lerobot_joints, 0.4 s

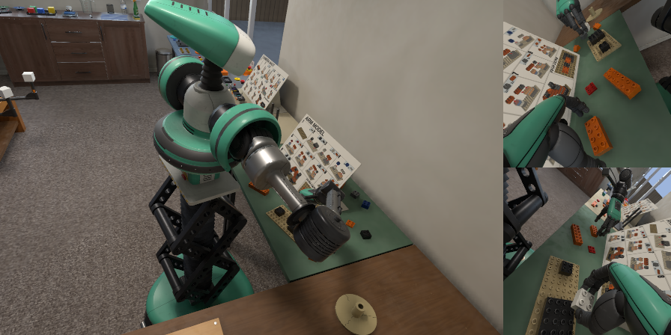R joints -19 80 -10 124 94 -44 -54, 302 -238 86, 1 0 -100, 28 96 0, 26, tips 15 26 124, 24 66 125, 5 66 125, -10 43 56, -22 42 51. L joints 48 58 -77 109 81 -42 -37, 369 119 43, -1 1 -100, -22 98 1, 84, tips 15 3 124, 23 -96 125, 7 -97 125, -10 -40 66, -21 -39 59. Torso joints 341. Base. Camera -372 -743 884, 49 63 -60, 83 -54 11
{"right_j1.pos": -18.6, "right_j2.pos": 80.1, "right_j3.pos": -9.8, "right_j4.pos": 124.2, "right_j5.pos": 94.2, "right_j6.pos": -43.6, "right_j7.pos": -53.6, "right_grip.pos": 27, "right_thumb_x.pos": 15.5, "right_thumb_y.pos": 25.5, "right_thumb_z.pos": 123.9, "right_index_x.pos": 23.7, "right_index_y.pos": 66.0, "right_index_z.pos": 125.2, "right_middle_x.pos": 5.4, "right_middle_y.pos": 66.1, "right_middle_z.pos": 124.7, "right_ring_x.pos": -10.2, "right_ring_y.pos": 43.3, "right_ring_z.pos": 55.8, "right_little_x.pos": -22.1, "right_little_y.pos": 41.6, "right_little_z.pos": 50.7, "left_j1.pos": 47.8, "left_j2.pos": 58.3, "left_j3.pos": -77.1, "left_j4.pos": 109.3, "left_j5.pos": 81.2, "left_j6.pos": -42.4, "left_j7.pos": -36.6, "left_grip.pos": 88, "left_thumb_x.pos": 14.6, "left_thumb_y.pos": 2.6, "left_thumb_z.pos": 124.3, "left_index_x.pos": 23.5, "left_index_y.pos": -96.3, "left_index_z.pos": 125.3, "left_middle_x.pos": 6.6, "left_middle_y.pos": -96.7, "left_middle_z.pos": 124.9, "left_ring_x.pos": -10.0, "left_ring_y.pos": -40.3, "left_ring_z.pos": 66.0, "left_little_x.pos": -21.5, "left_little_y.pos": -39.1, "left_little_z.pos": 59.4, "t1.pos": 341.3, "forward.pos": 0.0, "left.pos": 0.0, "turn_left.pos": 0.0}

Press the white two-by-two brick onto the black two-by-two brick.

{"right_j1.pos": -2.1, "right_j2.pos": 64.8, "right_j3.pos": -24.7, "right_j4.pos": 125.8, "right_j5.pos": 82.7, "right_j6.pos": -59.7, "right_j7.pos": -56.1, "right_grip.pos": 11, "right_thumb_x.pos": 18.3, "right_thumb_y.pos": 54.8, "right_thumb_z.pos": 113.2, "right_index_x.pos": 21.7, "right_index_y.pos": 50.1, "right_index_z.pos": 120.3, "right_middle_x.pos": 5.1, "right_middle_y.pos": 51.6, "right_middle_z.pos": 118.9, "right_ring_x.pos": -10.3, "right_ring_y.pos": 43.6, "right_ring_z.pos": 55.6, "right_little_x.pos": -21.8, "right_little_y.pos": 41.5, "right_little_z.pos": 50.7, "left_j1.pos": 47.8, "left_j2.pos": 58.4, "left_j3.pos": -77.1, "left_j4.pos": 109.5, "left_j5.pos": 81.2, "left_j6.pos": -42.4, "left_j7.pos": -36.5, "left_grip.pos": 88, "left_thumb_x.pos": 14.8, "left_thumb_y.pos": 2.0, "left_thumb_z.pos": 124.3, "left_index_x.pos": 23.5, "left_index_y.pos": -96.4, "left_index_z.pos": 125.3, "left_middle_x.pos": 6.6, "left_middle_y.pos": -96.4, "left_middle_z.pos": 125.3, "left_ring_x.pos": -10.1, "left_ring_y.pos": -40.4, "left_ring_z.pos": 66.0, "left_little_x.pos": -21.3, "left_little_y.pos": -39.2, "left_little_z.pos": 59.3, "t1.pos": 340.9, "forward.pos": 0.0, "left.pos": 0.0, "turn_left.pos": 0.0}
